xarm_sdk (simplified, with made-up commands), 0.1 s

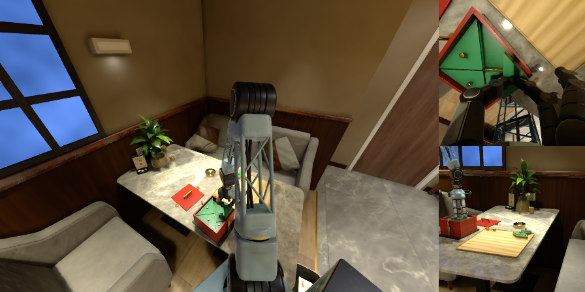R 453 -237 182, -1 0 -100, -49 -87 0, 8, tips 0 -17 176, 30 94 176, 0 14 177, -30 98 175. Base. Camera 12 150 1023, 67 -50 -55, -60 -80 0
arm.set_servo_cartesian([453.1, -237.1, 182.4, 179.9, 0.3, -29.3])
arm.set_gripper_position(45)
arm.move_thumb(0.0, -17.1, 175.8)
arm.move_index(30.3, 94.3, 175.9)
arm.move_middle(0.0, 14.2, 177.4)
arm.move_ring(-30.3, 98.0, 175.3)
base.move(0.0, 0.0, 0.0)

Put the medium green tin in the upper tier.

arm.set_servo_cartesian([451.8, -239.2, 175.1, 179.9, 0.2, -29.3])
arm.set_gripper_position(0)
arm.move_thumb(0.0, -8.1, 172.5)
arm.move_index(30.3, 95.1, 175.9)
arm.move_middle(0.0, 1.0, 172.1)
arm.move_ring(-30.3, 97.9, 175.4)
